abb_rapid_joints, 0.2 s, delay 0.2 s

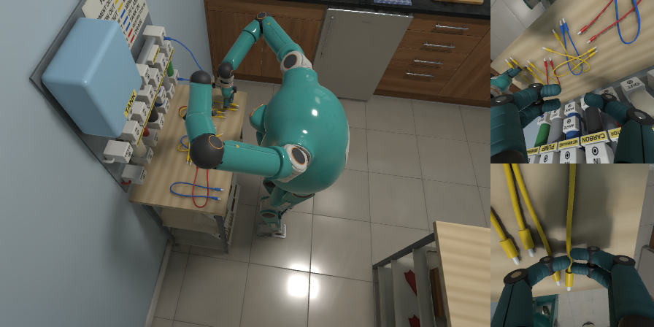R joints 65 78 -67 130 78 -80 162, 336 -266 863, -1 -4 -100, -8 -100 4, 0, tips 0 -11 130, 12 5 131, -12 5 131. L joints 137 56 -96 114 -64 67 136, 395 28 1132, 21 -15 -97, 58 82 0, 30, tips 0 25 129, 12 -23 130, -12 -23 131. Torso joints 476. Base. Camera 94 749 2109, 7 -48 -88, -99 -15 0
T_ROB_R: MoveAbsJ [64.7,78.0,-67.5,130.0,77.8,-80.1,162.4], vmax, fine, tool0;
T_ROB_R: g_MoveTo 0.0;
T_ROB_R: Set_thumb [0.0,-11.0,130.1];
T_ROB_R: Set_index [11.5,5.2,131.4];
T_ROB_R: Set_middle [-11.5,4.7,131.2];
T_ROB_L: MoveAbsJ [136.7,55.7,-96.2,113.7,-64.1,67.0,135.6], vmax, fine, tool0;
T_ROB_L: g_MoveTo 30.4;
T_ROB_L: Set_thumb [0.0,24.6,129.1];
T_ROB_L: Set_index [11.5,-22.7,130.3];
T_ROB_L: Set_middle [-11.5,-23.1,130.7];
Set_torso [475.8];
Set_base [0.0,0.0,0.0];

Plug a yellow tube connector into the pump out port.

T_ROB_R: MoveAbsJ [66.3,79.1,-66.0,130.8,80.7,-81.7,162.2], vmax, fine, tool0;
T_ROB_R: Set_thumb [0.0,-3.9,126.1];
T_ROB_R: Set_index [11.5,-0.3,128.2];
T_ROB_R: Set_middle [-11.5,-0.8,128.2];
T_ROB_L: g_MoveTo 30.9;
T_ROB_L: Set_thumb [0.0,24.9,129.9];
T_ROB_L: Set_index [11.5,-22.5,130.3];
T_ROB_L: Set_middle [-11.5,-23.5,131.0];
